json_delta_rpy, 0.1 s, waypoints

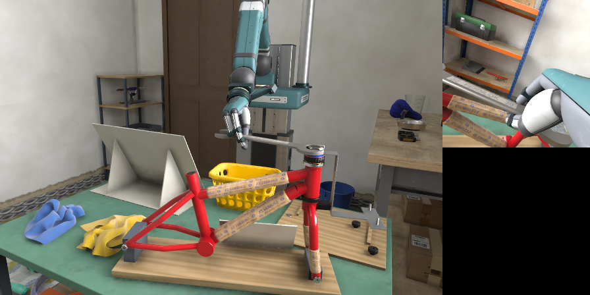R 729 175 1043, 32 37 -87, 94 -20 26, 0, tips 14 39 123, 18 50 123, 6 45 62. Base. Camera 1447 428 1234, -89 -38 -26, -40 92 2

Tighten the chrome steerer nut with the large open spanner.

{"arm": {"position": {"x": 0.0, "y": 0.0, "z": 2.0}, "rotation": {"roll": 1.0, "pitch": -4.9, "yaw": 0.0}, "thumb": {"thumb_x": 7.0, "thumb_y": 22.5, "thumb_z": -9.5}, "index": {"index_x": 3.0, "index_y": -21.4, "index_z": -11.5}, "middle": {"middle_x": 0.1, "middle_y": -0.8, "middle_z": 0.8}}}
